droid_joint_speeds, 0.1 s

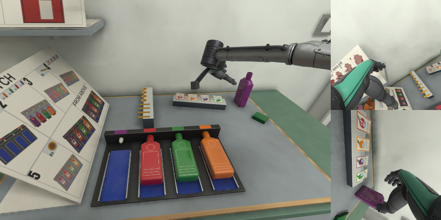R joints 118 28 -124 68 56 -66 19, 712 -321 147, 8 -81 -58, 97 19 -13, 68, tips 15 5 124, 21 88 126, 4 89 126, -12 89 121, -27 90 109. L joints 140 24 -84 72 82 -91 47, 560 80 482, 22 0 -98, -98 0 -22, 96, tips 15 12 123, 21 -106 124, 4 -106 125, -13 -107 122, -28 -104 102. Torso joints 229. Base. Head -6 29. Camera 154 -9 424, 80 -9 -60, -10 -99 1

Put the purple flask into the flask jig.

[-0.58, 0.03, 0.27, -0.23, -0.77, -0.18, 0.38, 0.29, 0.000, 0.000, 0.000, 0.000, 0.000, 0.000, 0.000, 0.000, 0.000, 0.000, 0.000, 0.000, 0.000, 0.000, 0.000, -0.09, 0.07, -0.03, 0.14, -0.02, 0.05, 0.07, 0.00, 0.000, 0.000, 0.000, 0.000, 0.000, 0.000, 0.000, 0.000, 0.000, 0.000, 0.000, 0.000, 0.000, 0.000, 0.000, 0.035, 0.000, 0.000, 0.00, 0.00, 0.00]
